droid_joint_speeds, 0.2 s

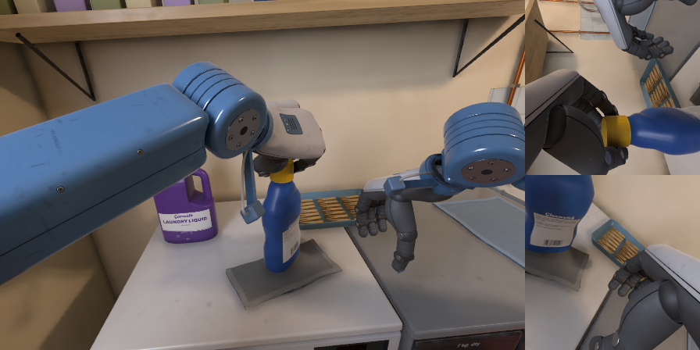R joints 34 26 -66 112 8 -83 62, 620 4 119, 1 0 -100, 99 13 1, 85, tips 22 13 177, 30 120 178, 5 120 178, -18 121 173, -39 124 155. L joints 16 49 -35 125 24 -41 -30, 702 200 273, 77 14 -62, -28 95 -12, 24, tips 21 -38 176, 32 -91 179, 6 -76 177, -18 -78 173, -40 -81 155. Torso joints 616. Camera 206 256 471, 92 -4 -39, -6 -100 -6

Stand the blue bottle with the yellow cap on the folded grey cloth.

[0.00, 0.00, 0.00, 0.00, 0.00, 0.00, 0.00, 0.37, 0.000, 0.000, 0.000, 0.000, 0.000, 0.000, 0.000, 0.000, 0.000, 0.000, 0.000, 0.000, 0.000, 0.000, 0.000, -0.01, -0.01, 0.00, 0.01, -0.02, 0.00, 0.01, 0.93, 0.000, 0.000, 0.000, 0.000, 0.000, 0.000, 0.000, 0.000, 0.000, 0.000, 0.000, 0.000, 0.000, 0.000, 0.000, 0.000]
